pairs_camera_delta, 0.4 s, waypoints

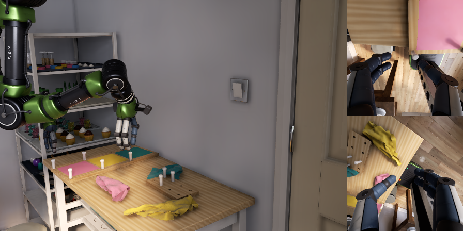R -143 89 1107, 3 98 21, -31 21 -93, 38, tips 0 -28 145, 12 27 146, -12 27 147. L -589 156 1659, 3 98 21, 57 16 -80, 58, tips 0 38 146, 12 -37 147, -12 -37 146. Base. Camera 1383, -3 -98 -21

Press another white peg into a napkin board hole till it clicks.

R: position x=+2 y=-9 z=+0 thumb thumb_x=+0 thumb_y=+0 thumb_z=+0 index index_x=+0 index_y=+0 index_z=+0 middle middle_x=+0 middle_y=-1 middle_z=+0 | L: position x=+51 y=-28 z=-10 rotation rx=+0.0 ry=-4.2 rz=-1.2 grip=-20 thumb thumb_x=+0 thumb_y=-10 thumb_z=+0 index index_x=+0 index_y=+9 index_z=+0 middle middle_x=+0 middle_y=+9 middle_z=+0 | base forward=+0 left=+0 turn_left=+0.0
